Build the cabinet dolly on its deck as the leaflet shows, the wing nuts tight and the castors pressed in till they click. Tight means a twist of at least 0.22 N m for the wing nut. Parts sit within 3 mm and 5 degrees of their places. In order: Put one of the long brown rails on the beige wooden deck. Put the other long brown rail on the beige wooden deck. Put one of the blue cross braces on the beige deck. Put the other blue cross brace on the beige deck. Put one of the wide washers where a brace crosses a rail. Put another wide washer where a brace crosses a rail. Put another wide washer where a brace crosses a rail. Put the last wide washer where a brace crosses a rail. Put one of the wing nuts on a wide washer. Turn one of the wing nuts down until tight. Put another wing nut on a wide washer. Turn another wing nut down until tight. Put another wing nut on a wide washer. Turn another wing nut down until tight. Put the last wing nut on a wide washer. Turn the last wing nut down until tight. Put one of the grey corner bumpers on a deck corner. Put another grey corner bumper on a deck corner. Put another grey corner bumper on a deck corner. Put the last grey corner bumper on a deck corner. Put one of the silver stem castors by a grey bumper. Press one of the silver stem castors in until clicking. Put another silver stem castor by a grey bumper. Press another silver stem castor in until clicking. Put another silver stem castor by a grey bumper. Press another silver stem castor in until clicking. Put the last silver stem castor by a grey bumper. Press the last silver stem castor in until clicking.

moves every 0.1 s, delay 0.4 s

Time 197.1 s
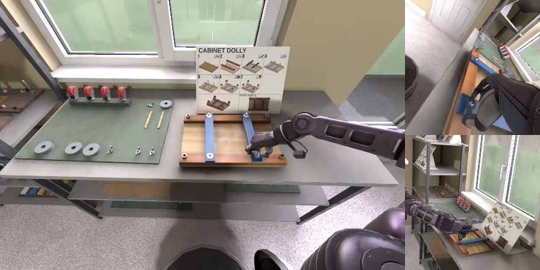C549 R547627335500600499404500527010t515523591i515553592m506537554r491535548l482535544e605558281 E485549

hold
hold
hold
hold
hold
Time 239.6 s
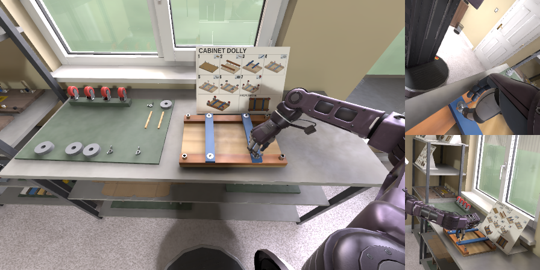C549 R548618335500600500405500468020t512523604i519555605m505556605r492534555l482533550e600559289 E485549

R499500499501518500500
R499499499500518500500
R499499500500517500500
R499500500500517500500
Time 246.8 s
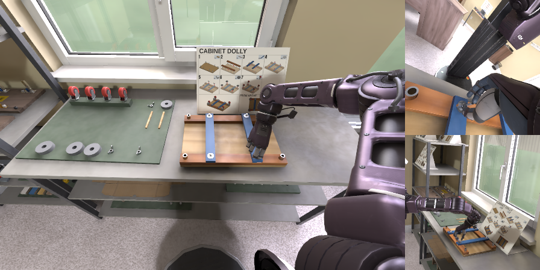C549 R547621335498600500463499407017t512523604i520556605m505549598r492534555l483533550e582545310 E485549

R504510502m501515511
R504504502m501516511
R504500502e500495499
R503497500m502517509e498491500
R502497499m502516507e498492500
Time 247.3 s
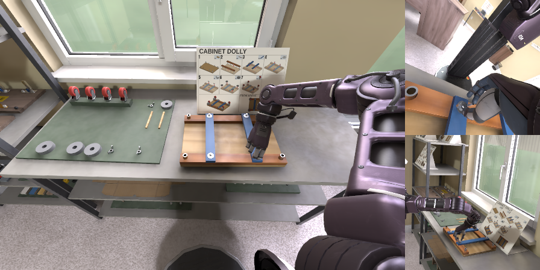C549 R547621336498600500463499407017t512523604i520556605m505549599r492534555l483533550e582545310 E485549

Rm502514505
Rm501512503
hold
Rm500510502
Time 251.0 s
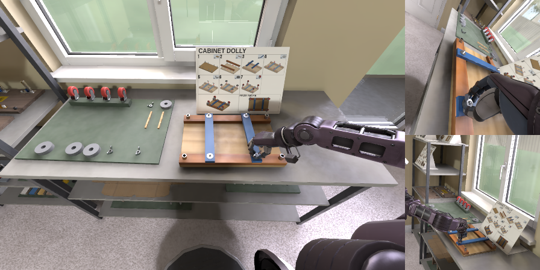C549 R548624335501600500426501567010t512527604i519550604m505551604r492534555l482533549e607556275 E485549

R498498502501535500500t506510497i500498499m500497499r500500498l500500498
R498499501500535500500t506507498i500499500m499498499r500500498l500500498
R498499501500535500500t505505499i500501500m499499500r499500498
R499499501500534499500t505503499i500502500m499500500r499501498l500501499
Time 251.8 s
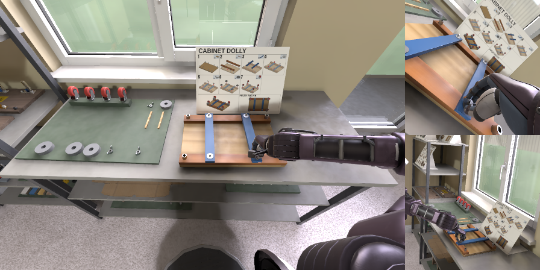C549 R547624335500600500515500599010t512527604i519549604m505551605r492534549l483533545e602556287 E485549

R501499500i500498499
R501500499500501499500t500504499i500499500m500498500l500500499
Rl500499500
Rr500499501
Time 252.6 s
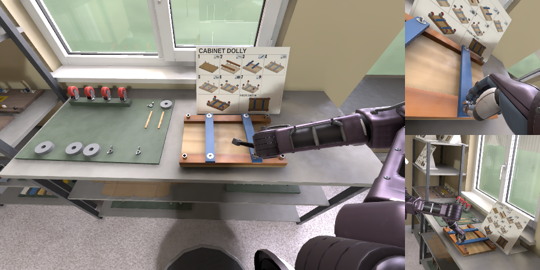C549 R547624336500600500549500587010t514528604i520549605m506552605r492536549l482534545e594549298 E485549

R501488499501473500500i500504500r500499500e522513466
R500492499500471500500t499497500i500504500r500500502l500500501e517509468
R500496499500469500500r500498505l501498503
R501498499500468500500t499499500i500502500
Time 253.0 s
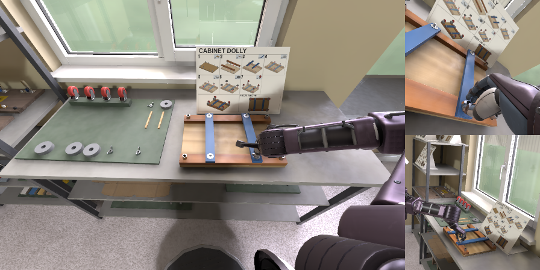C549 R548621335500600499526501596011t514527604i519550605m506552605r492536549l481535545e601552288 E485549

R501498499500468500500i500502501l500499502
R500499499500467500500r500500502l500500501
R500499500500466500500l500500501
R500500500500466500500l500500501
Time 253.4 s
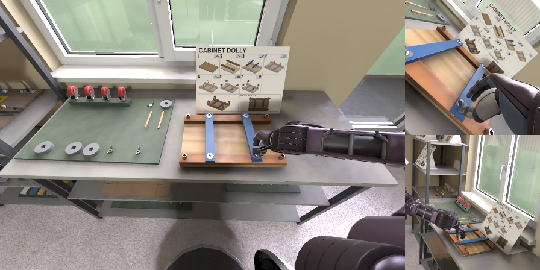C549 R548618335501600500485500599018t513524604i519554605m506555605r492535552l482534546e607555277 E485549

R499500500500466500500r500500501l500500501
R499500500500462500500l500500501
R499500500500459500500
R499500500500456500500
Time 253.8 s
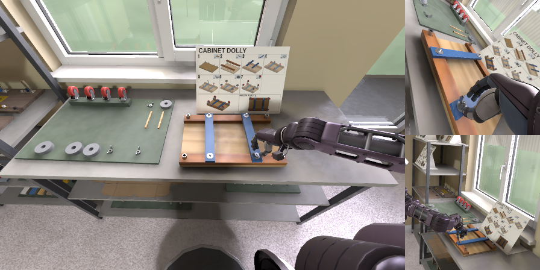C549 R548618335501600500442501581019t513524604i520556606m506555605r492534555l482533548e609556272 E485549

R498500499500453501500l501500501
R498499499500452501500
R498499499500452500500
R498499500500453500500e477495534
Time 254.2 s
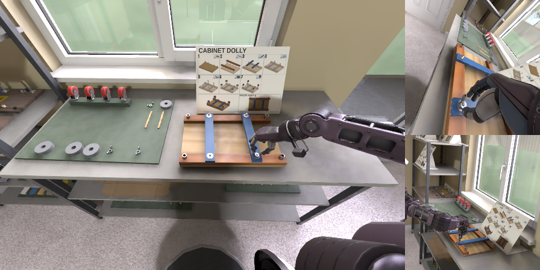C549 R548618335501600500408501539019t513524604i520556606m506555605r492534556l482533549e606554278 E485549

R499500500500454500500
R499500500500455500500e474493531
R499501499500457499500e472487530
R499503499500462499500e469477529
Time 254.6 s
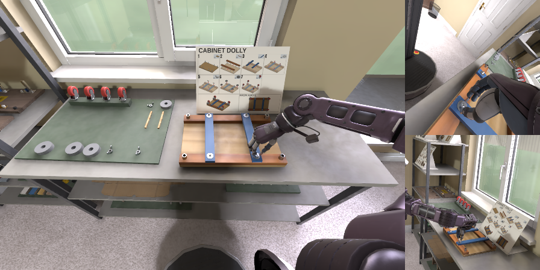C549 R548618335500600501404500473019t513524604i520556606m506555605r492534556l482533550e599553291 E485549

R500506499500469499500e470478525
R500509499500480499500e479488516
R500513499e490502508
R500511499501498500500
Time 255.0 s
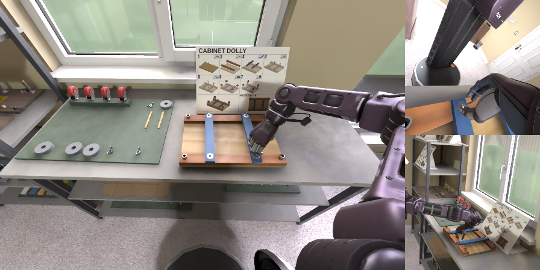C549 R548618335499600500438500421019t513524604i520556606m506555605r492534556l482533550e588547304 E485549

hold
hold
hold
R499499499500514500500t500501500i500499500
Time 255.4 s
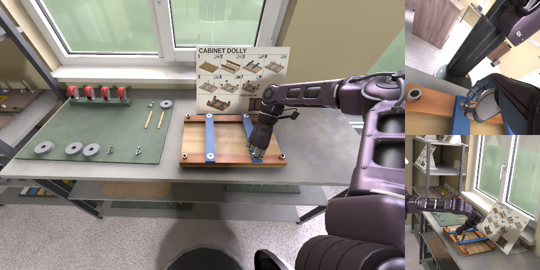C549 R548623335499600500458500409019t513524604i520556606m506555605r492534556l482533550e582546308 E485549

R499499499500527500500t500510497i500494498m499496498r500500499l500500499e519509486
R500499499500534500500t500503500i500496500m500497500r500500499l500499500e525513480
R500500499500534500500t501512496i499493498m500494498l500500499e525514478
R499500499500534500500t503524490i498489496m499487495r500500497l500500498
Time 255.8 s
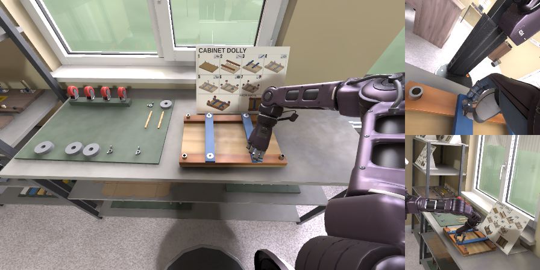C549 R548623335499600501457500410019t513524604i520556606m506555605r492534556l482533550e583546307 E485549

R499500500500534500500t505532483i498485493m499482491e524512475
R498499500500534500500t504526487i499489495m499485493l501500498
R498499500500534500500t502519492i499492497m499490496r500500498l501501498
R498501500500534500500t502512495i499496499m498492497r500500498
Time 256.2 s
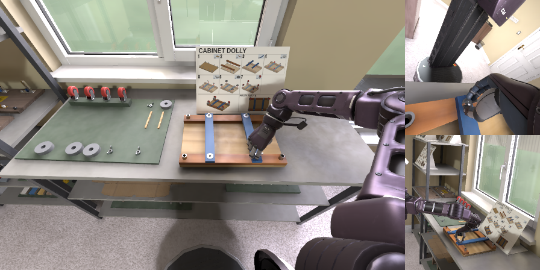C549 R548624335500600501421500439012t513528603i519550605m506555605r492534555l482533549e593551299 E485549

R498501501501534501500t502510496m498493497r500500498l500500498
R499501502501534501500t502508498i500499500m499494498r500500498l500500498
R499501502500534500500t502505498i500501500m499495498r500500498
R499502502500534500500t502501500i500502501m499497499r500500498l500500498
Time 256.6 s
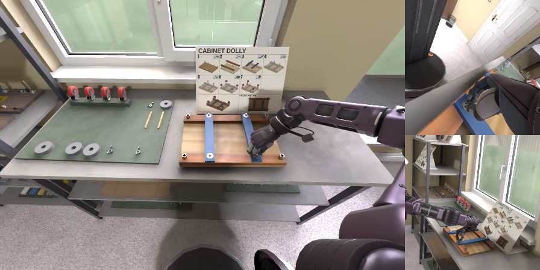C549 R548623335501600500401501483003t512534602i519546603m506552604r492534552l483533547e601553289 E485549

R500502502500534500500t502499501i500503502m499497499r500501498l500501499
R500502502500535499500t502498501i500503501m499498499r500501499
R500502502500534499500t502496502i500503501m499498499r499501500l500501501
R501503502501534500500t503495501m499498499r500501502l500500502
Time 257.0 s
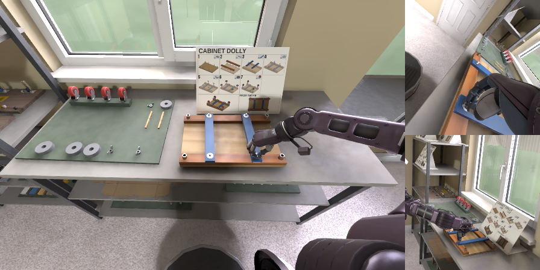C549 R548623335500600500405500531004t511533602i519546603m506553605r492534549l482534545e606555280 E485549

R502503502501534500500t503495501i501502500m499499499r500500503l500499502
R502503502500535499500l500499502
R502502502500536499500t504497501m499497499r500499502l500499502
R503502502501536499500t505502500i500497499m498495498r500500501
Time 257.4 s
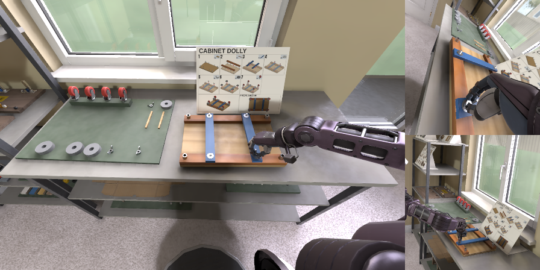C549 R548623335500600500430501572007t510532602i519550605m506554605r492535548l482535544e608556275 E485549

R503502501501534499500t506509498i499494499m498491497r500500499l500500499
R503502501500526499500t507515494i498491497m498489495r500500498
R504502501500518498500t508514495l501501498
R505502501500514498500t509510497i500499499m497491496r500500498l501501498
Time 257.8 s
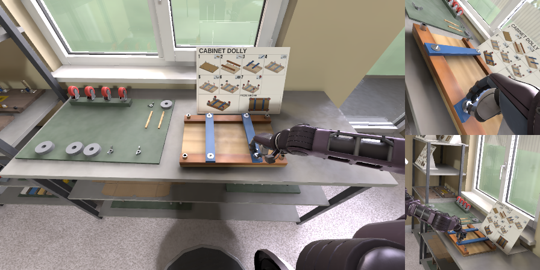C549 R547623335500600500472500596009t507532602i520551604m507555605r492534551l482533547e607556278 E485549

R505502501500513498500t509505499i501504501m497493497r500501498
R505502500500513498500t508502500i501506502m497495498l500500498
R505502500500513498500t508499501i501505502m497496499l500501499e495497511
R505502500499513499500t508498502i500504502m497497499
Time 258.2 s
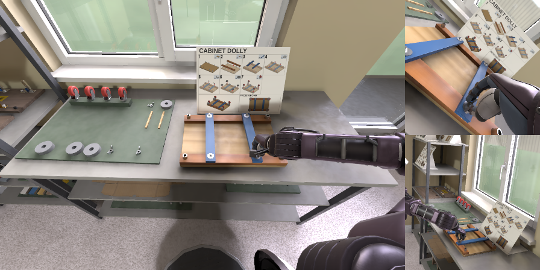C549 R547623336499600500504500600003t505533601i518543602m508554605r492534550l482534545e604556284 E485549

R505502499499514499500t508497502r499500501l500500501
R505502498499514498500t509496502i500502501r499500502l500499502
R505502498500513498500m497498499r500499503l500499503
R500500499500498500500t509495502r500499503l500499503
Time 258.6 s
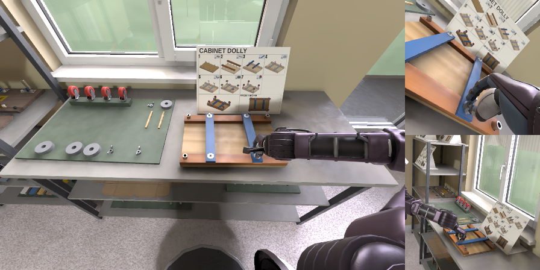C549 R547623336499600500519500598007t504532602i519549604m508555606r492535548l482535543e602555288 E485549

R500500498500494500500
Ri500501500r500500502
R501500498
hold
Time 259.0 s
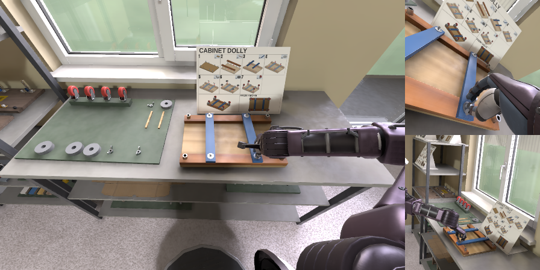C549 R547623336499600500534500594008t503532602i519551605m508554606r492535550l482534546e601555289 E485549

R501500498500499499500l501500501
R501499498500488499500
R501499498500479499500
R501499498500483499500
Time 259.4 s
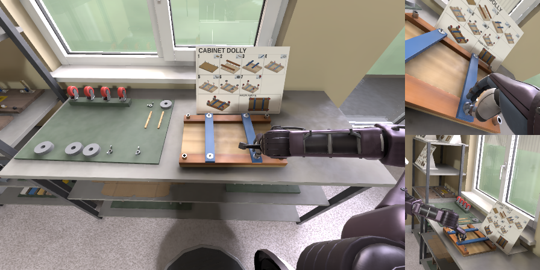C549 R546623336497600500527501596009t503531602i519552605m506554605r492534553l482534547e601555289 E485549

Rt507498501
Rt506499501i500499500m500498499r500500499l500500499
Rt506500501i500498500m500497499r500500498
R499497499501500499500t507501500i500498499l500500498
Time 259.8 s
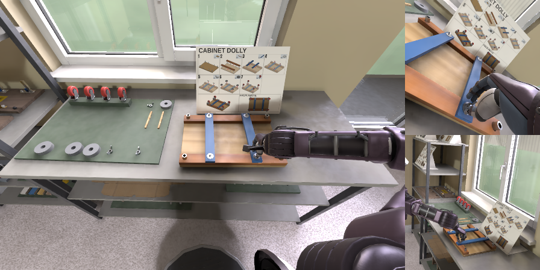C549 R546622336497600500509501600010t506531603i519552605m506554605r492534553l482533548e603555284 E485549

R498488499501499499500t506500500r500500498
R493478500500498499500t506499501i500501500m499498499
R480478502500493500500t505498500i500503500m499500499r500501500
R466486504500487500500t502493501i500507501m500505500r500500502l500500501
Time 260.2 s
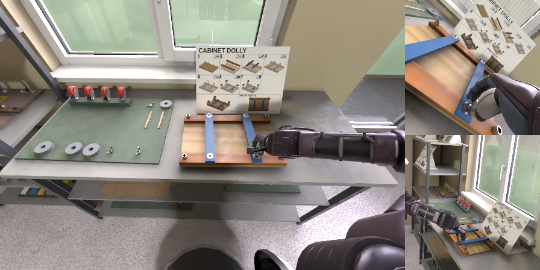C549 R547622336498600499506501600009t507531603i519551605m506554605r492534552l482534547e604555284 E485549

R451495506500481499500t500490501i501508501m500507501r500498503l500500503e477491534
R441500507500477499500t500491501m500506501r500498503e470491542
R437502508501475500500i500504500r500499502e464492542
R437502508500475500500l500500501e461494539
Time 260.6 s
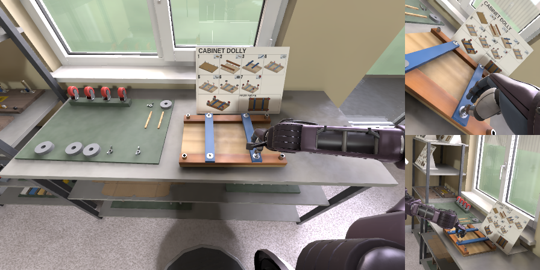C549 R541615337498600500499500600011t512529603i519552604m505553604r492535551l482534546e602553287 E485549

R437502507500475500500r500501501e458496536
R437502507501475500500e457497532
R436503507501474500500r500501501l500500501e454496529
R436502508501474501500e449494526
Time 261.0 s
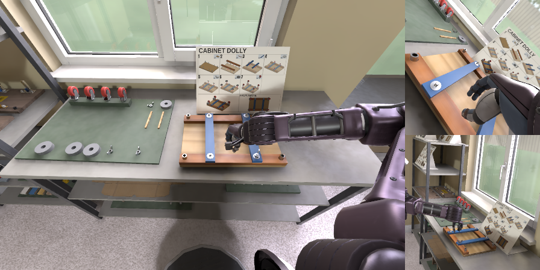C549 R518615340499600500467500594027t512519604i520559605m505559605r492533554l482533549e587550305 E485549

R437502508500475501500
R437502507501475500500
R438503507501475500500
R438502507501475501500
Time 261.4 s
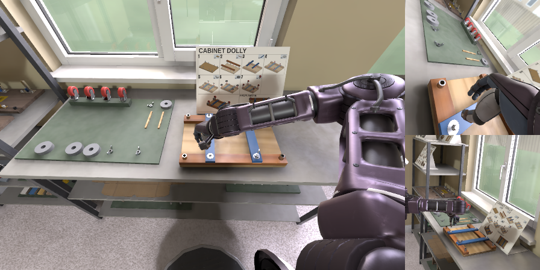C549 R492616343500600500436500577028t512519604i520560605m505559605r492534555l482533550e567547317 E485549

R438501508501476501500
R438501509501476500500
R444501508501478500500
R452502506500481501500
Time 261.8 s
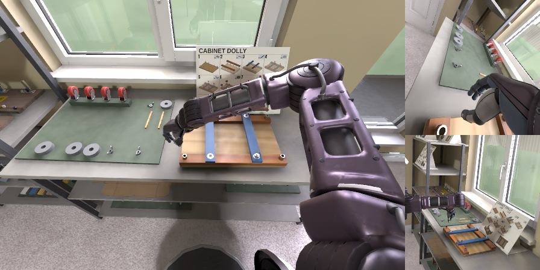C549 R467618346501600500413501549028t512519604i520560605m505559605r492534555l482533550e544546324 E485549

R465501503500486501500
R476501502501491501500
R488500501501495501500
hold
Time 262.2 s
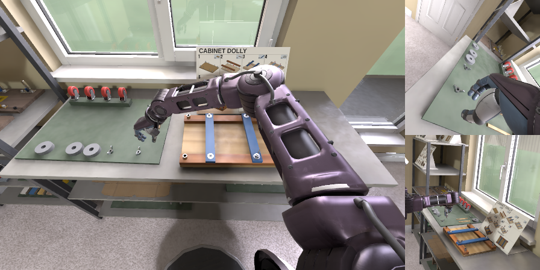C549 R443618349501600501402501518028t512519604i520560605m505559605r492534555l482533550e523556323 E485549

hold
hold
hold
R500512492
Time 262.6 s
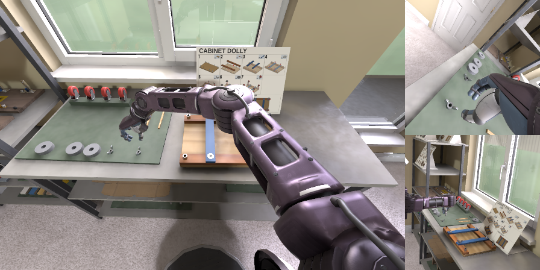C549 R434619350500600501400500506028t512519604i520560605m505559605r492534555l482533550e515560321 E485549

R500524486
R500531487
R499529492e496515497
R499524496e494512497
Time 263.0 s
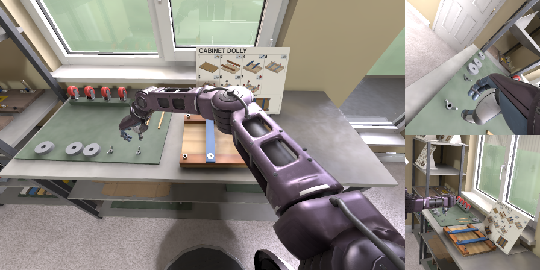C549 R434619350500600501400499506028t512519604i520560605m505559605r492534555l482533550e516561321 E485549

R500516499
R500509499
R500503499
hold
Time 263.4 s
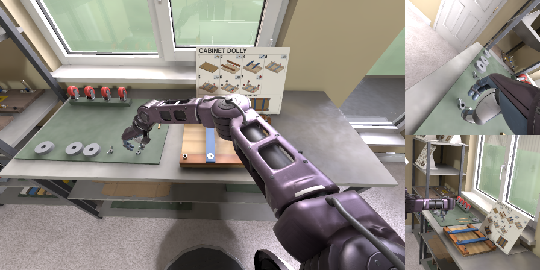C549 R434631346500600501400500506028t512519604i520560605m505559605r492534555l482533550e515567320 E485549

Rt500505500i500496500m500495500
hold
Rt500505500i500496500m500494500
Rt500505500i500496500m500494500
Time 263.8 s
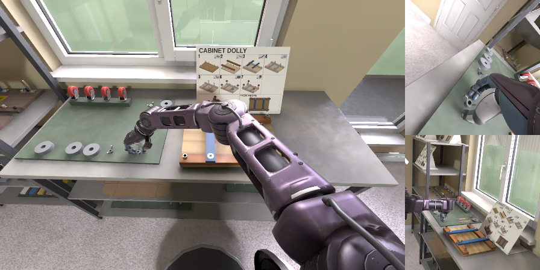C549 R434634346500600501400500506028t512519604i520560605m505559605r492534555l482533550e514568320 E485549

Rt500505500i500496500m500494500
Ri500496500m500494500
Rt500505500i500496500m500494500
Rt500506499i500496500
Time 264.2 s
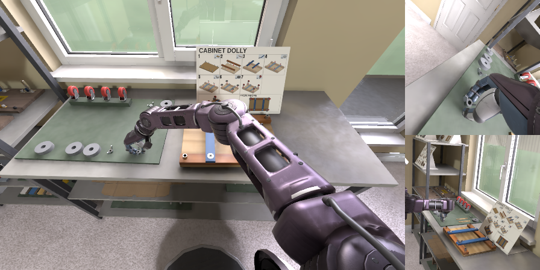C549 R434634346500600501400500506018t512523605i520555605m505553606r492534555l482533550e514568320 E485549

Rt500501499i500495500m500500499
Rt500503499i500499500m500497499
Rt501510497i499497498m500494497r500500499l501499499
Rt502517495i499495497m499491496r500500497l500500498
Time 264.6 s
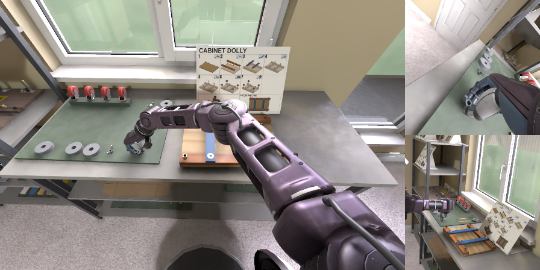C549 R434634346500600501400499506011t512526605i520551605m505548606r492534555l482533550e514568320 E485549

Rt502519494i499493497m499491496l501500498
Rl501500498
Rr500500498l501500498
Ri498492497r500500498
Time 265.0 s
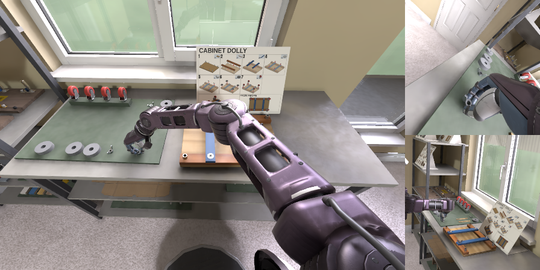C549 R434634346500600501400500506009t513527604i520550605m505546605r492534554l482533549e514568320 E485549

Rr500500498l500500498
R500498499
R502488499t500513496i499493498m500494497r500500498l500500498
R506478498500502500500t500512496r500500498
R519475497500508500500l500500498
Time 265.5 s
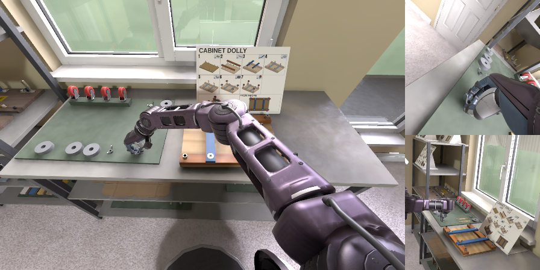C549 R434634346500600501400500506007t513529604i520550605m504546605r492534551l483533547e514568320 E485549

R535478495501514499500t500513496r500501498l500501499
R550482493500520499500t500515494i498492497m500493496l500501499
R558484490499523500500t500517494i498491497m500492496
R561486489499524500500t500518494i498490497r499501499l500501499
